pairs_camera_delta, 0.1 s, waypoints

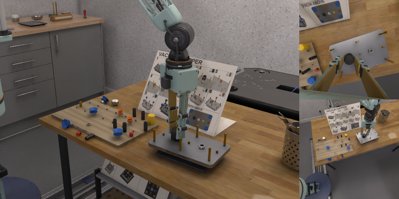R 98 109 1227, 0 93 37, 47 33 -82, 40. Base. Camera 650, 0 -93 -37

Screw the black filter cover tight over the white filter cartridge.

position x=+0 y=-1 z=+0 rotation rx=+0.0 ry=+0.4 rz=+0.2 grip=+14 | base forward=+0 left=+0 turn_left=+0.0
